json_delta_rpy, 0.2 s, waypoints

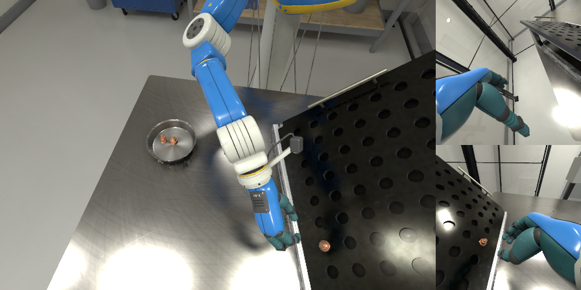R 749 -376 131, 25 58 -77, 89 -45 -4, 23, tips 15 28 124, 24 65 125, 7 66 125. L 559 213 370, 0 0 -100, -100 0 0, 96, tips 15 12 123, 21 -106 124, 4 -106 125. Base. Camera 811 -548 640, -50 13 -86, 26 96 -1

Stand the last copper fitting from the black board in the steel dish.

{"right": {"position": {"x": 33.1, "y": 20.3, "z": 1.7}, "rotation": {"roll": 1.5, "pitch": -0.9, "yaw": -0.1}, "thumb": {"thumb_x": 0.1, "thumb_y": -0.4, "thumb_z": 0.1}, "index": {"index_x": -0.1, "index_y": 0.4, "index_z": -0.4}, "middle": {"middle_x": 0.0, "middle_y": 0.7, "middle_z": 0.1}}, "left": {"position": {"x": -0.1, "y": 0.4, "z": 0.0}, "rotation": {"roll": -0.1, "pitch": 0.0, "yaw": 0.0}}}
